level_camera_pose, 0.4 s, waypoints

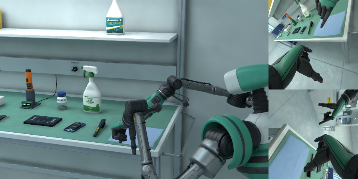R 38 563 1473, -48 78 40, -54 9 -83, 72, tips 15 -12 123, 15 106 124, 6 44 75, -10 40 66, -21 39 60. L -31 585 1247, 0 100 0, 48 0 -88, 72, tips 15 12 123, 16 -106 124, 6 -44 75, -10 -40 66, -22 -39 60. Camera 1493, 0 27 96, 100 0 0
R509641618452578540446509417072t500500500i500500500m500500500r500500500l500500500 L492646562500600500548500412072t500500500i500500500m500500500r500500500l500500500

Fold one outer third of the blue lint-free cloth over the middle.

R512641614461589525453504412072r500499501 L492646562500600500548500412071l501501499
